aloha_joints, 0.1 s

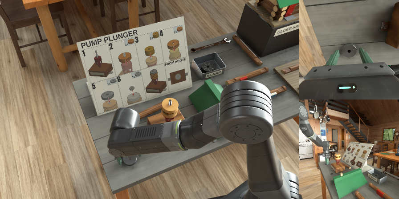R joints -45 34 87 0 59 55, 446 299 23, 0 0 -100, -16 -99 0, 64. Torso joints 355. Base. Camera 42 487 952, 50 -33 -80, -55 -83 1
[-0.792, 0.602, 1.519, 0.001, 1.023, 0.953, 0.58, 0.355, 0.000, 0.000, 0.000]

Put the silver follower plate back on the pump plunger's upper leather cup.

[-0.791, 0.613, 1.527, 0.001, 1.002, 0.952, 0.58, 0.355, 0.000, 0.000, 0.000]
